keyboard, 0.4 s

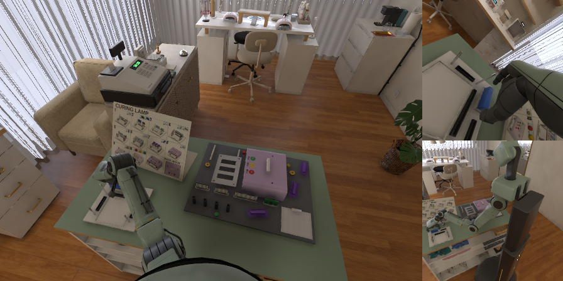R -430 782 496, 1 97 23, -97 -5 24, 55, tips 19 5 149, 19 107 150, 8 52 89, -14 49 80. Base. Camera 851, 0 72 70, 100 0 0

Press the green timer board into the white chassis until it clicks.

> r9
